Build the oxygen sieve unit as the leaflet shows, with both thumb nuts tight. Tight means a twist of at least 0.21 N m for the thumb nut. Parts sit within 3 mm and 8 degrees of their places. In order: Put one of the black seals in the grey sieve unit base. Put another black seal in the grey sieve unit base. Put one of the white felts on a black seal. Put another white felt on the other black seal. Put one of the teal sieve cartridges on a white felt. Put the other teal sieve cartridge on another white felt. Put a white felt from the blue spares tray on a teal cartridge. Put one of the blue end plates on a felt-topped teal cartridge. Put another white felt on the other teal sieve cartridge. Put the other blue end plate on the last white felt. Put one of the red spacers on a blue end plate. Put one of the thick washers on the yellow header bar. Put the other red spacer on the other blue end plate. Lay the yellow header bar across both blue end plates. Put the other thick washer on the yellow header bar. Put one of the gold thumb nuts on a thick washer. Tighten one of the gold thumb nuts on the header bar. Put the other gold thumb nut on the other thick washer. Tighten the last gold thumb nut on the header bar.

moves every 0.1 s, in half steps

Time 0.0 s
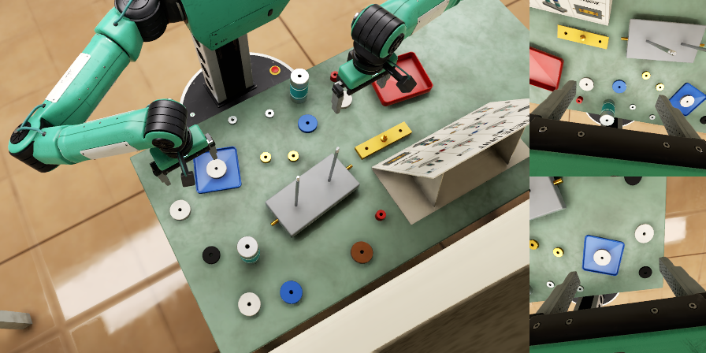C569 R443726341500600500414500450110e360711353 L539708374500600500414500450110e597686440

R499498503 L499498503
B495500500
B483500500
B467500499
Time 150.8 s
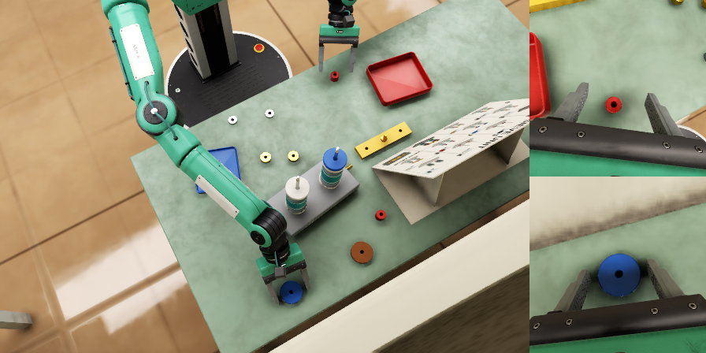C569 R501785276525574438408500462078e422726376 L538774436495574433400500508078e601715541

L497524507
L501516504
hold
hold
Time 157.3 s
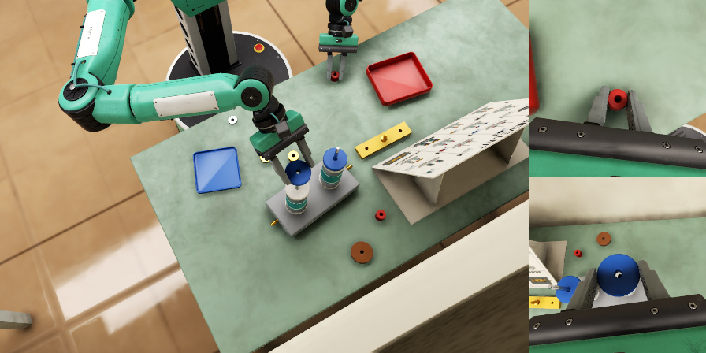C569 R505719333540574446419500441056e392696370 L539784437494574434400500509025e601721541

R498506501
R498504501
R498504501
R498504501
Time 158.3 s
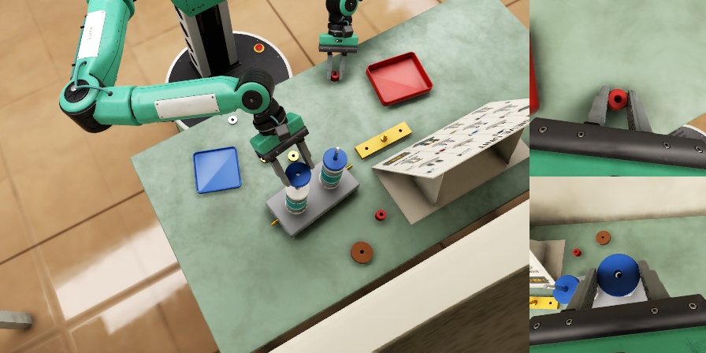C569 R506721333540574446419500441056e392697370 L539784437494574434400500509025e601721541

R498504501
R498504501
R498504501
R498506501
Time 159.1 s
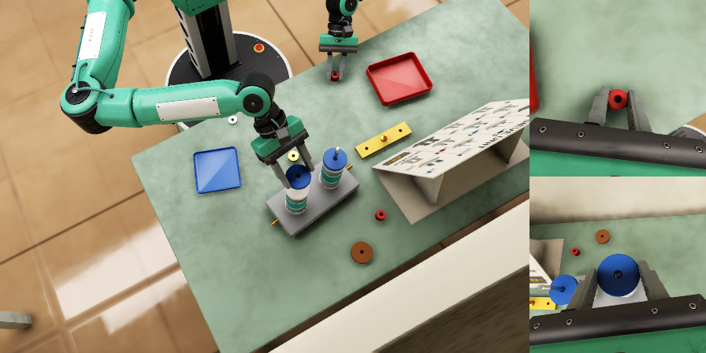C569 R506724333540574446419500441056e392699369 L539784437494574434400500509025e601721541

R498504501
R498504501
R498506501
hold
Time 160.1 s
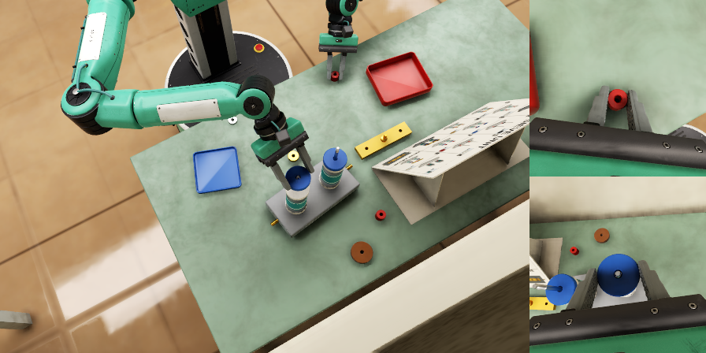C569 R506726332540574446419500441056e392700369 L539784437494574434400500509025e601721541

R497520502
R498526501
R498534501
R498534501
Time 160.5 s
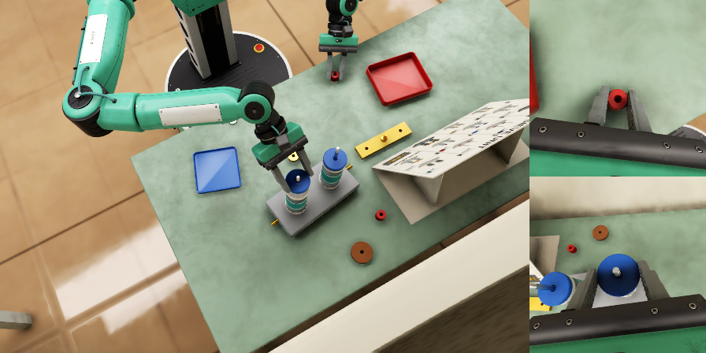C569 R506732333540574446419500441056e392703369 L539784437494574434400500509025e601721541

R498532501
R498524501
R497520502
R498514501
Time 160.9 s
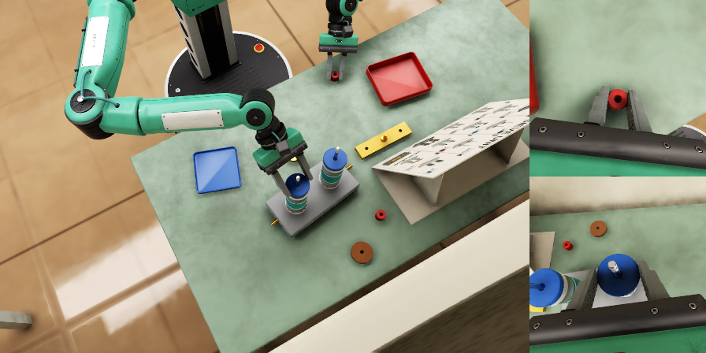C569 R506738332540574446419500441056e391706369 L539784437494574434400500509025e601721541

R498510501
hold
hold
hold
hold
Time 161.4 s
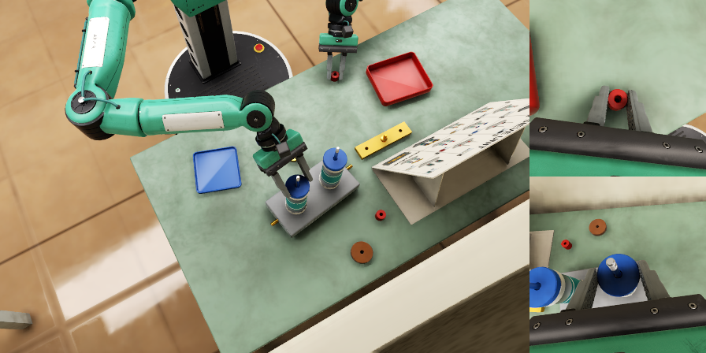C569 R506740332540574446419500441056e391706369 L539784437494574434400500509025e601721541

R498498501500500500522
hold
hold
hold
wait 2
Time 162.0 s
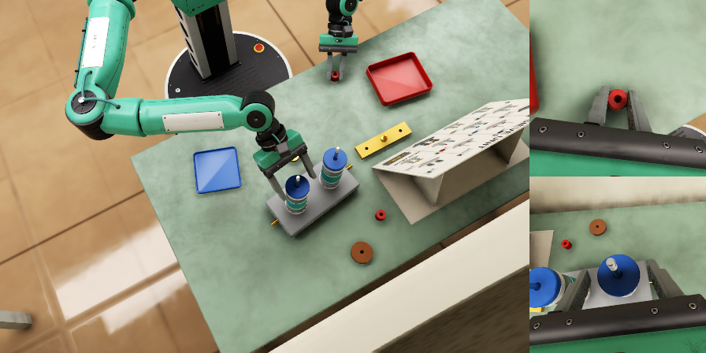C569 R506740332540574446419500441078e391706369 L539784437494574434400500509025e601721541

R494492506 L498490501
R488484511 L500478500
R482472520 L498462501
R479464526 L499450503
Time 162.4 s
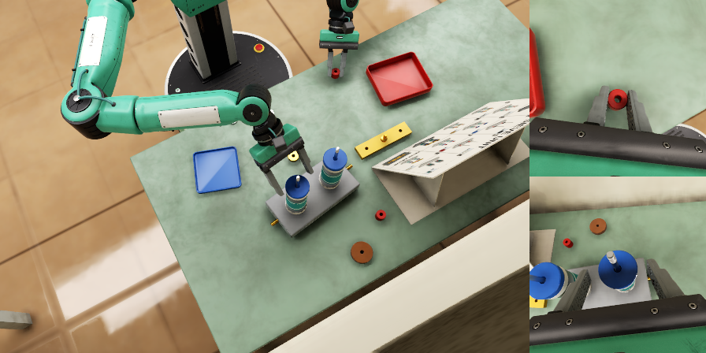C569 R503736335540574446419500441078e389705369 L539779437494574434400500509025e601719542

R474460540503502501500 L497434502
R468464548506506501500 L495424496
R462476555508510502500 L493420490
R457494558512512504500 L493422483499498498500
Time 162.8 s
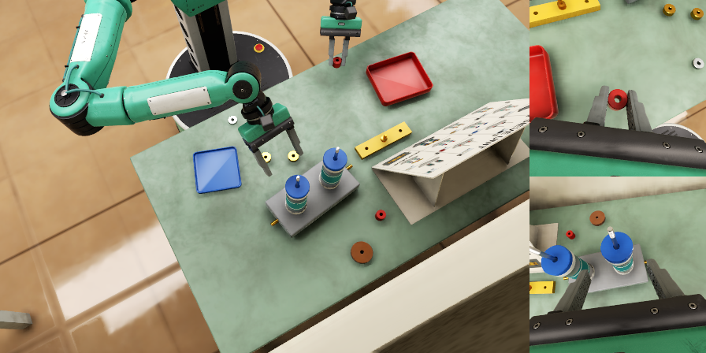C569 R497730346536577447417502445078e385701370 L538763435494574433400500509025e601713542

R455514562516516506500 L492428474
R453530566520520508500 L491436465500498500500e504470452
R452540569523522509500 L490442453500498500500
R452542571524522508500 L490444442500496500500
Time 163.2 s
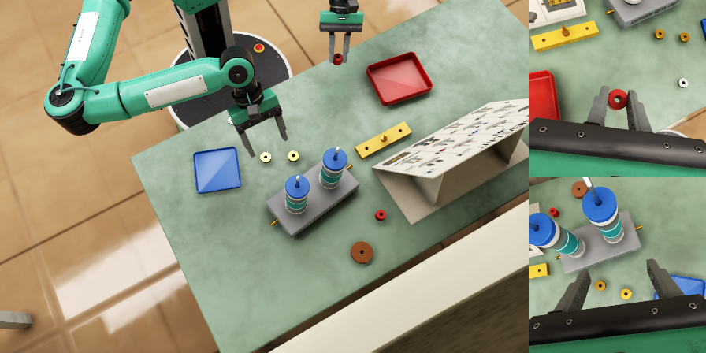C569 R487736359525586455409504458078e382701370 L536750427496574433400500507025e602707533

R453546573524522508500 L488450436500496500500
R453542570523524509500 L490450435499496498500
R456542571523524509500 L493452437499496498500
R457542572523522509500 L495452436500496500500e490474435
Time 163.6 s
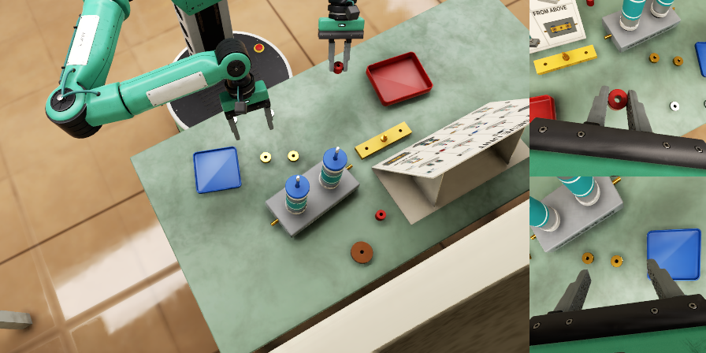C569 R479744372515592465404505472078e381705370 L535741415498575434400500504025e601703517

R456542571524522508500 L493450432500496500500e486468432
R455544569524522508500e489524502 L490450432499496498500
R453542570522522507500 L489446430497496499500e480474431
R454546572522520507500 L488448433497496499500
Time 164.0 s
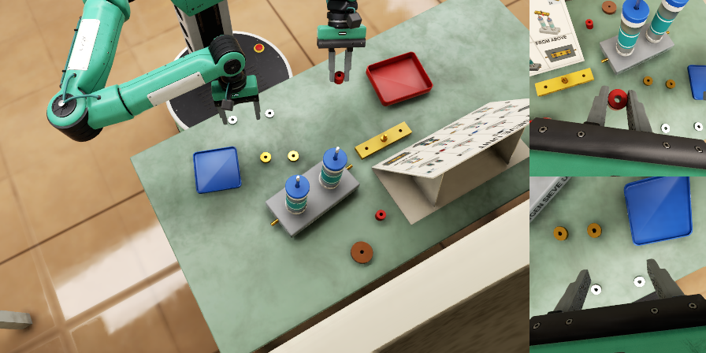C569 R470753387506597478401504489078e379710371 L533731400500574433400501501025e598696503

R459554564521518505500 L491452433500496500500
R467554551519516504500 L494446434500496500500
R473562542517514503500 L491450433500496500500
R479564536514512503500 L492454431497496499500
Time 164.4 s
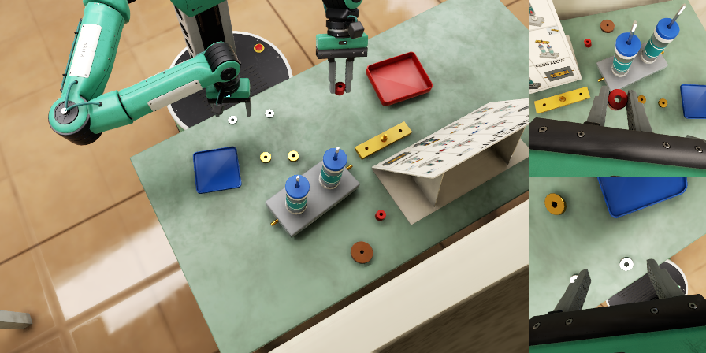C569 R463766398501600492400501501078e375718372 L532721385501575434400500498025e592691491

R485562527510510500500e486530507 L492462428497496499500
R490556521507506500500 L494470427499496498500
R494544516506504498500 L494478427499496498500
R496532512504504499500 L494486427498494501500
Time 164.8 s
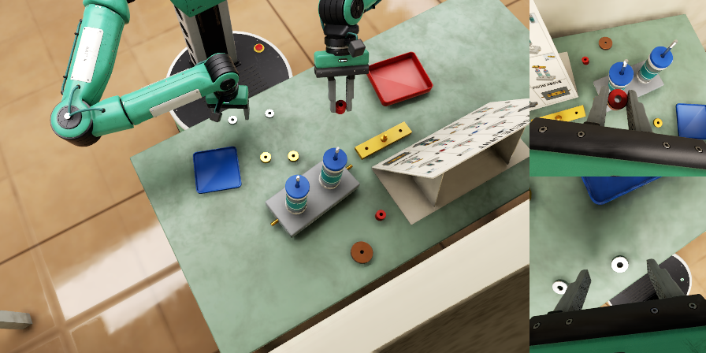C569 R460778403500600498400500507078e373724373 L530714369504575434400501496025e585688478

R498522508503504501500 L494494427498494501500
R499514506503502501500 L496500430
R498506504 L495504438499496498500
L495506450
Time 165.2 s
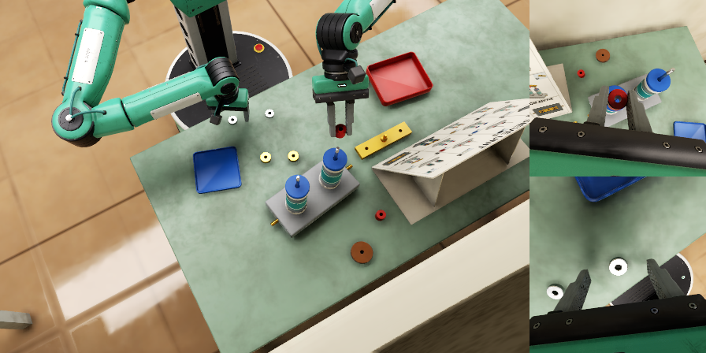C569 R460782404500600500400500509078e372726374 L529715353506575434400501492025e577688467

L496510466
L499514481498498501500
L497514492
L499510498
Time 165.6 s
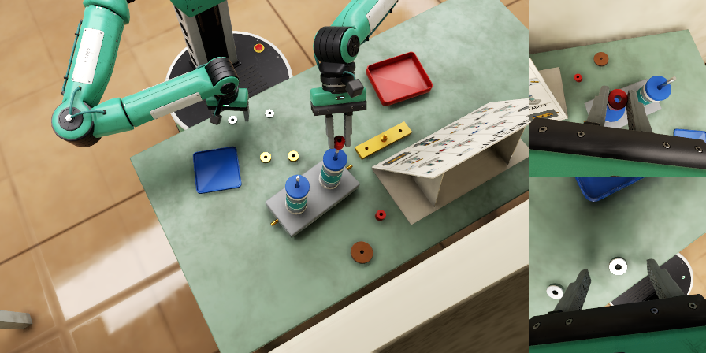C569 R460782404500600500400500509078e372726374 L528717349506574433400500491025e574689463

L501508502
L499508503
L499508503
L499506503
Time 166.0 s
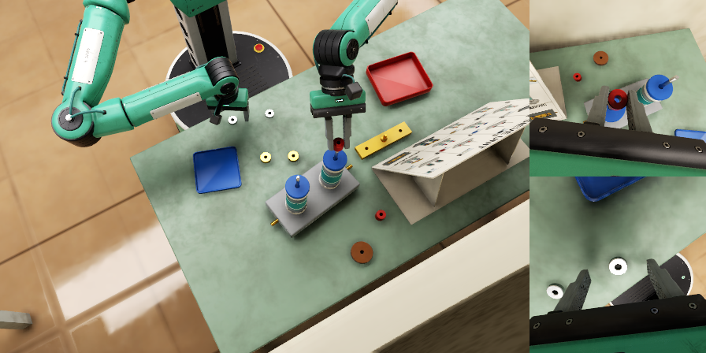C569 R460782404500600500400500509078e372726374 L528719348506574433400500491025e574690463

hold
L501500502
hold
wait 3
L501498504
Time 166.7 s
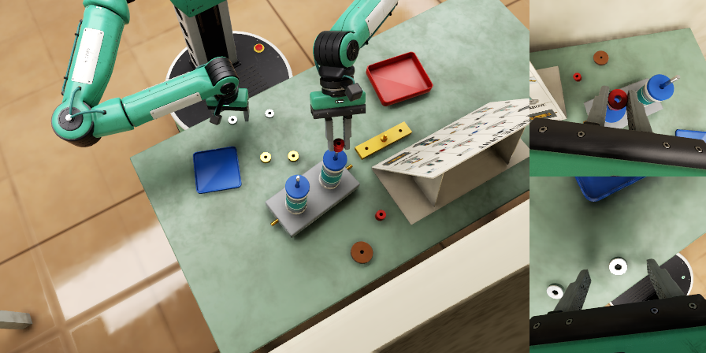C569 R460782404500600500400500509078e372726374 L528720348506574433400500491025e574691463

R502500503 L502498506
R504500502
hold
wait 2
L501500502
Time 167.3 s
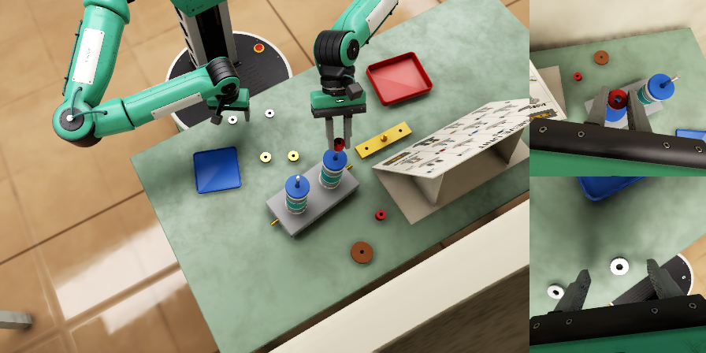C569 R460782404500600500400500509078e373727374 L528720349506574433400500491025e574691464

L501502502
L501504502
L499504503
L499506503
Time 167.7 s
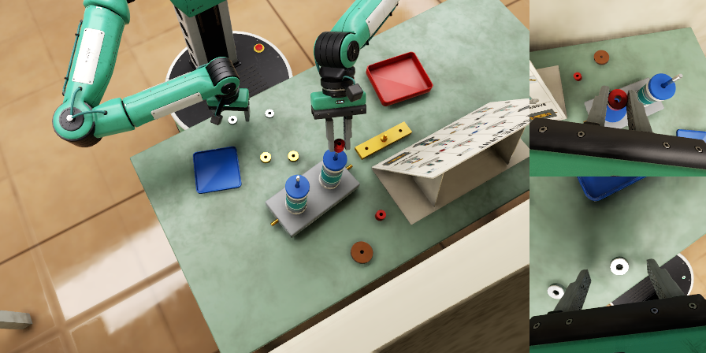C569 R460782404500600500400500509078e373727374 L528721349506574433400500491025e574691464

L499506503
L499504503
L499504503
L499506503
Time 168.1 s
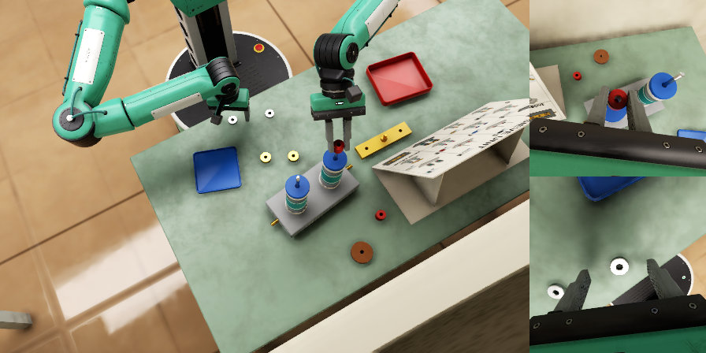C569 R460782404500600500400500509078e373727374 L528723349506574433400500491025e574692464

L499506503
L501504502
L501504502
L501506504
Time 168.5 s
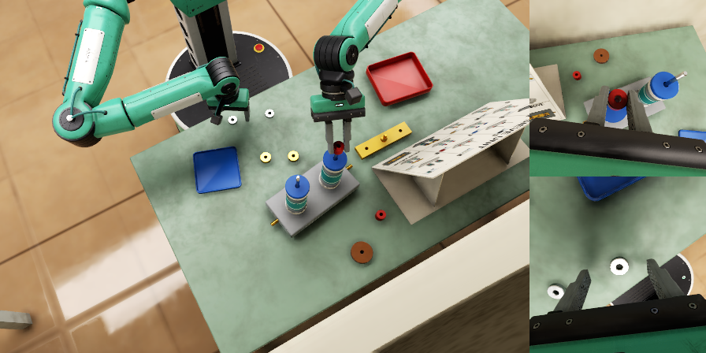C569 R460782404500600500400500509078e373727374 L528724348506574433400500491025e574693464

L501506504
L499504503
L499504503
hold
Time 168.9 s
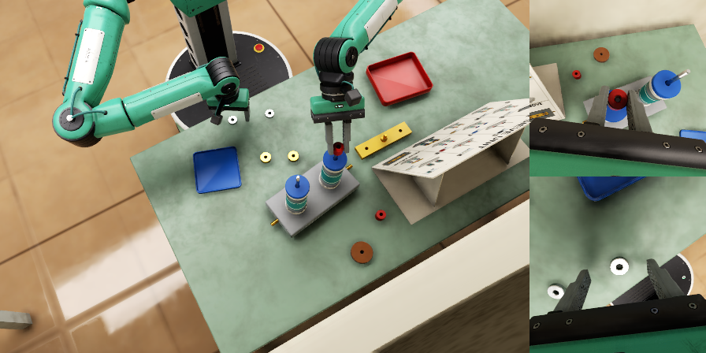C569 R460782404500600500400500509078e373727374 L529726349506574433400500491025e575694464

L499500503
hold
hold
L499500503
L499502503
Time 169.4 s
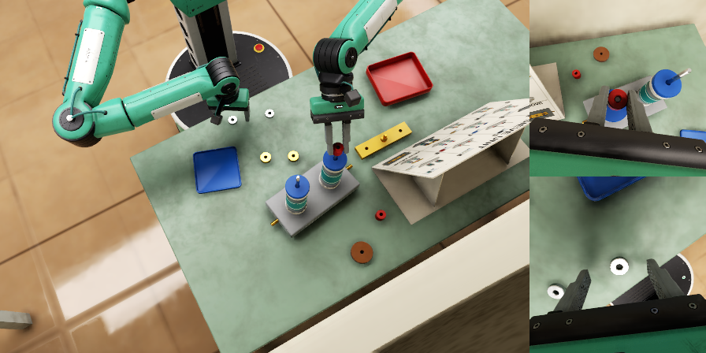C569 R460782404500600500400500509078e373727374 L528726349506574433400500491025e575694464

L501508502
L501514502
L501520502
L499524503
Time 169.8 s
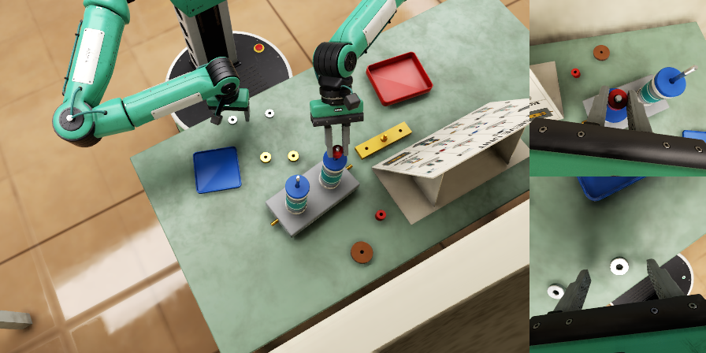C569 R460782404500600500400500509078e373727374 L529729348506574433400500491025e575695464

L499526503
L499524503
L499518503
L499514503
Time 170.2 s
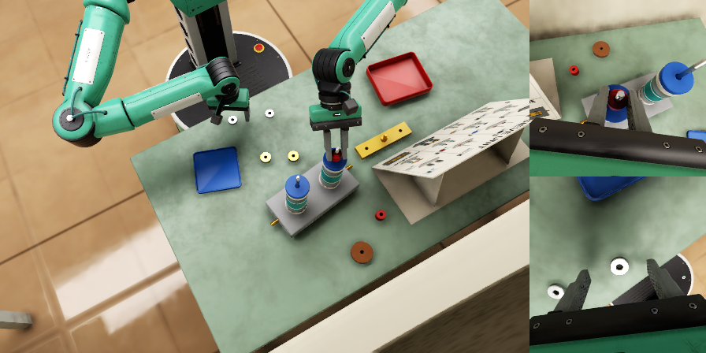C569 R460782404500600500400500509078e373727374 L528735349506574433400500491025e575698464

L499510503
L501506502
L501502502
hold
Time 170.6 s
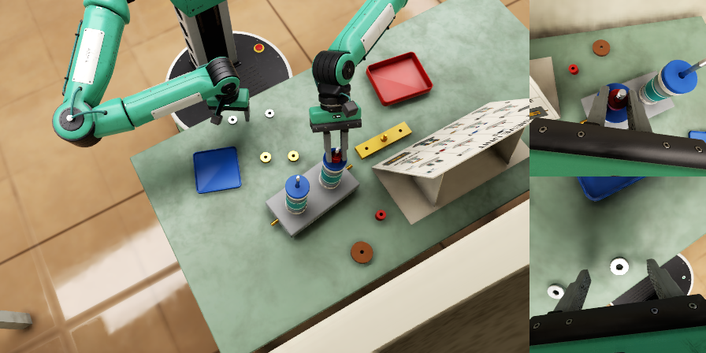C569 R460782404500600500400500509078e373727374 L529737348506574433400500491025e575699464

hold
L499498503
hold
hold
L499498503500500500519
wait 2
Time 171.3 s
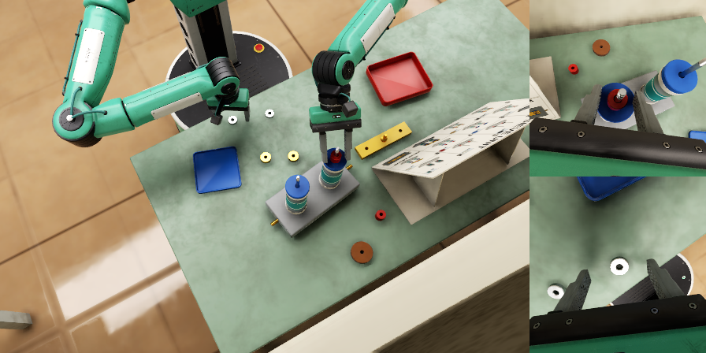C569 R460782404500600500400500509078e373727374 L528737349506574433400500491044e575699464

hold
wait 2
R499500503500500500468 L498490508
R498504504 L498482516
R498508504 L498472526
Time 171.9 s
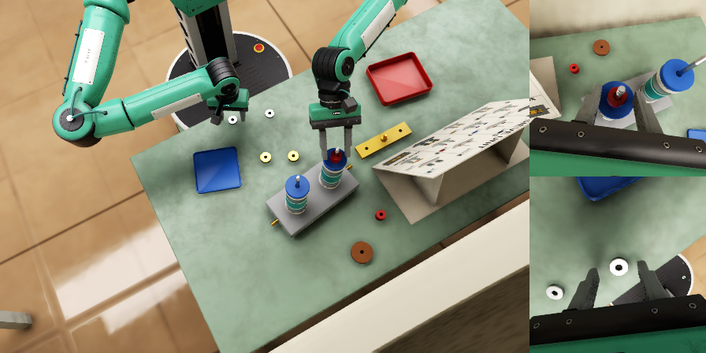C569 R460783404500600500400500509046e372727374 L528735350506574433400500491044e576698464

R498512504 L498466533500498500500
R498512504 L502464535501492502500
R498512504 L504468534503486505500
R498510504 L504484524504478507500
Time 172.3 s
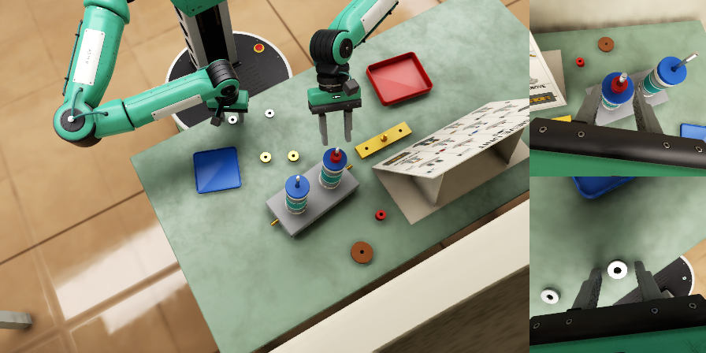C569 R460785405500600500400500509046e372728374 L529728357510575435401498483044e578694467

R498508504 L509496513506472508500
R498506501 L508504509507470510500
R499504503 L508504509507468510500
L508502509506468508500
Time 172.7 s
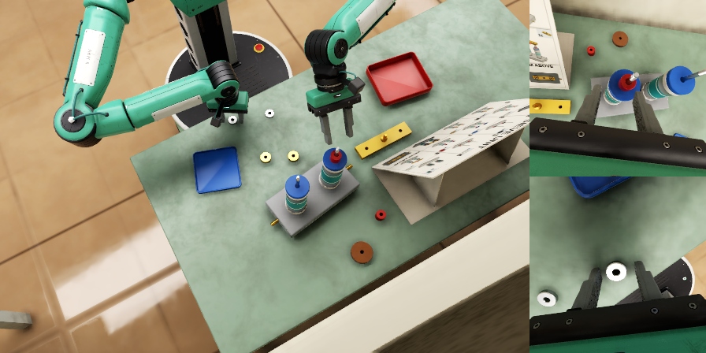C569 R460787405500600500400500509046e372729375 L530729359518579442408493462044e576693465

R499500503500498500500 L508502509507468507500
L508504509507470510500
L508504509507468510500
L510504510507468510500
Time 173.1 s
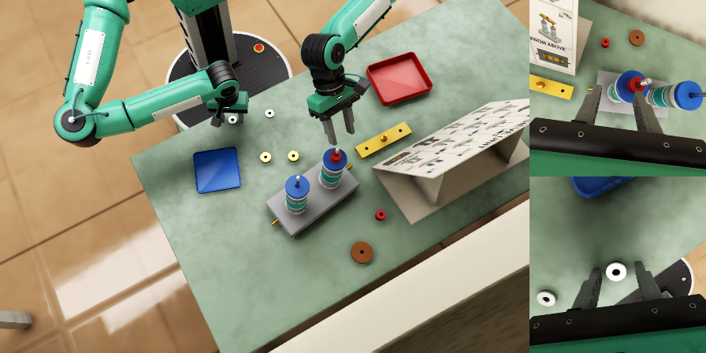C569 R459787405500600500400500508046e372729375 L532730360525583451420490441044e573692462

L508502509507468510500
L507504510506470508500
L507504510506470508500
L504504509507468510500
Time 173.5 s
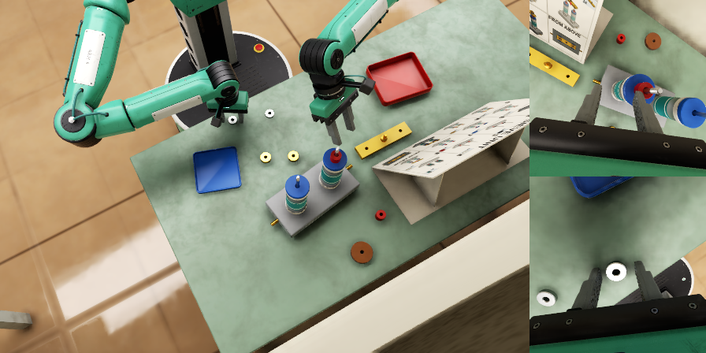C569 R459787405500600500400500508046e372729375 L534731361529587460434488426044e570692460

L506504508507468510500
L507504510507468510500
L507502510506468508500
L506502508506470508500
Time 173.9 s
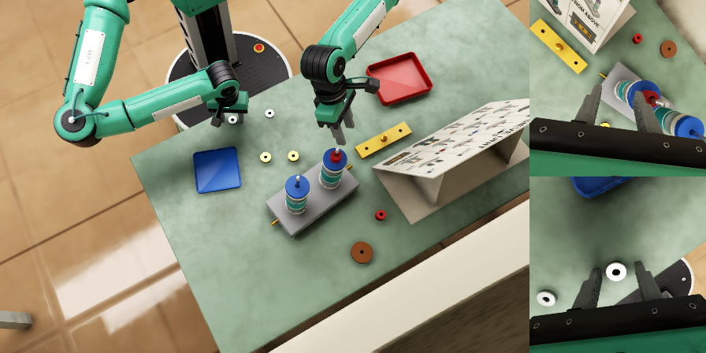C569 R459787405500600500400500508046e372729375 L535732363531591473457488411044e567692457

L506502508507470510500
L506504508507468510500
L504504509507468510500
L504502509506468508500
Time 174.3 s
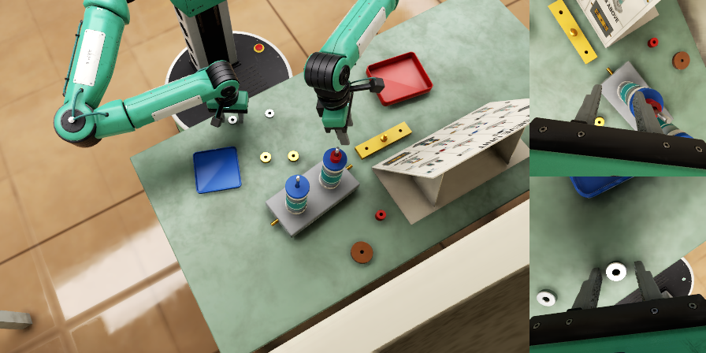C569 R459787405500600500400500508046e372729375 L536733364529594484479490403044e564693454

L504502509506468508500
L502502511506470508500
L504504509507470510500
L504502509507470510500
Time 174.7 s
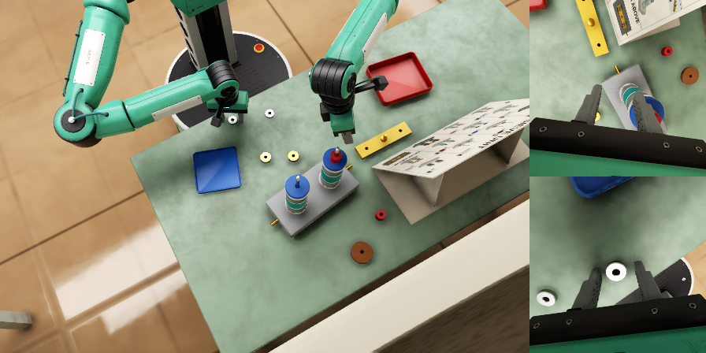C569 R459787405500600500400500508046e372729375 L537734365525597495503494400044e562694452

L503502508506472508500e487498492
L502502506504476507500e488488493
L502502506503478505500e489490495
L502500506503482505500
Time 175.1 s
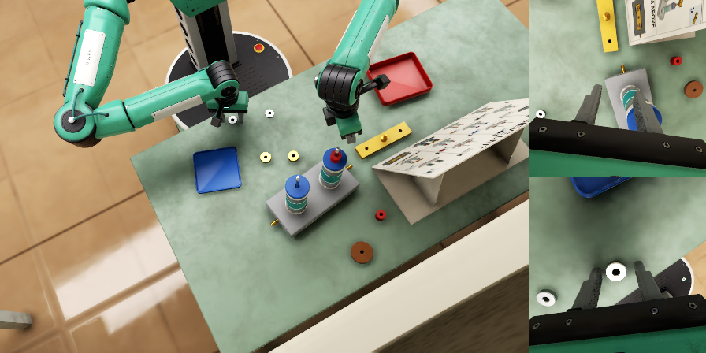C569 R459787405500600500400500508046e372729375 L537735366521598503520498402044e560692451

L502500506503488505500
R501500502 L502498503501492504500
L501498504501494502500
hold
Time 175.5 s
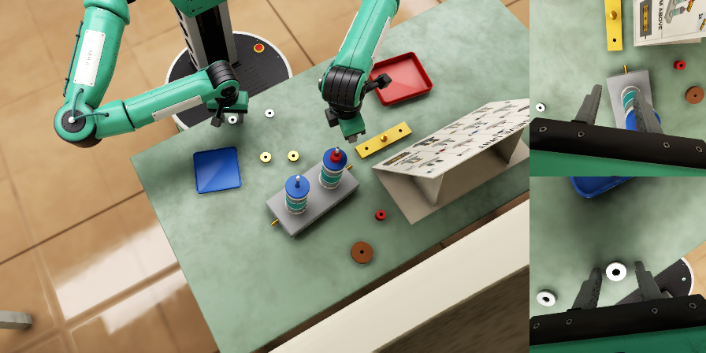C569 R459787405500600500400500508046e372729375 L537735367518598505526500403044e560693451

hold
hold
R501500502500500500460
R503498501500500500460
R502498499500500500460
